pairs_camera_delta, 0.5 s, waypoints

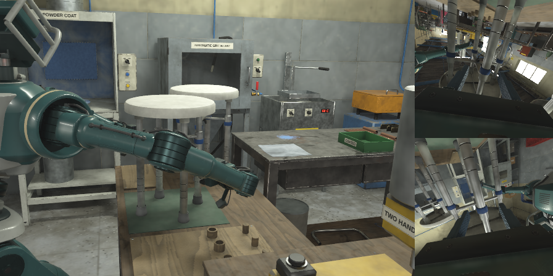R -35 91 1199, -70 -19 69, -72 16 -68, 65. L -254 8 1502, 70 20 -69, 72 -16 68, 65. Base. Camera 607, 2 -97 -25

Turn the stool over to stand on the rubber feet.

R: position x=+7 y=+3 z=-11 | L: position x=-12 y=-3 z=+7 rotation rx=+0.0 ry=+0.1 rz=+0.0
